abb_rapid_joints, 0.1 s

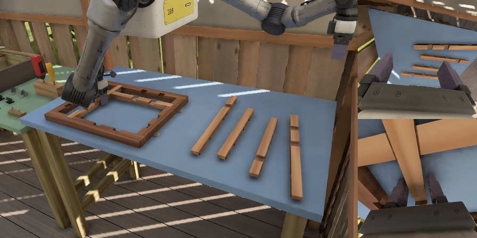R joints -30 11 -119 83 -31 -90 34, -353 -15 873, 0 0 -100, 100 0 0, 43. L joints 54 24 -41 88 52 -115 41, 583 188 1147, 0 0 -100, 0 -100 0, 94. Torso joints 530. Camera 559 -871 1465, -42 74 -52, 88 47 -5
T_ROB_R: MoveAbsJ [-29.8,10.7,-119.2,83.3,-31.0,-89.8,33.7], vmax, fine, tool0;
T_ROB_R: g_MoveTo 43.5;
T_ROB_L: MoveAbsJ [53.7,23.7,-41.4,87.7,51.8,-115.2,40.5], vmax, fine, tool0;
T_ROB_L: g_MoveTo 94.0;
Set_torso [530.1];

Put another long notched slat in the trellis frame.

T_ROB_R: MoveAbsJ [-29.9,11.1,-120.3,86.5,-31.1,-93.0,33.2], vmax, fine, tool0;
T_ROB_L: MoveAbsJ [53.8,23.7,-41.3,87.7,51.8,-115.2,40.5], vmax, fine, tool0;
